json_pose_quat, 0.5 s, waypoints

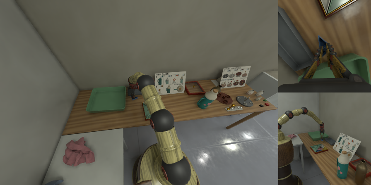R 777 73 871, 0 0 -100, -87 50 0, 12. Base. Camera 57 174 1779, 64 -16 -75, -23 -97 0
{"arm": {"position": [0.777, 0.073, 0.871], "rotation": [0.001, -0.502, 0.865, -0.002], "gripper": 0.012}, "base": [0.000, 0.000, 0.000]}

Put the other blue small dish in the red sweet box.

{"arm": {"position": [0.721, 0.001, 0.903], "rotation": [0.001, -0.558, 0.830, 0.001], "gripper": 0.000}}
